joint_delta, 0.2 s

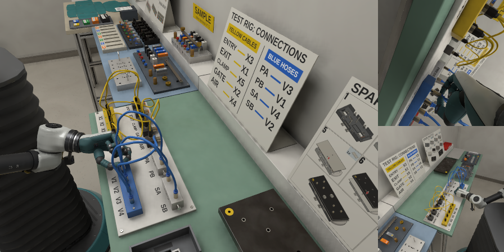R joints -45 26 104 -76 -59 36, 197 -485 919, 0 -98 -19, 100 0 -4, 0, tips 18 36 106, 19 56 108, 6 45 62, -10 43 56, -22 42 51. Torso joints 446. Base. Camera -41 -965 1480, 56 53 -64, 69 -72 0

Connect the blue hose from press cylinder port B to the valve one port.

R503498494498503503500t503520487i505480484m500500500r500500500l500500501 B500500500
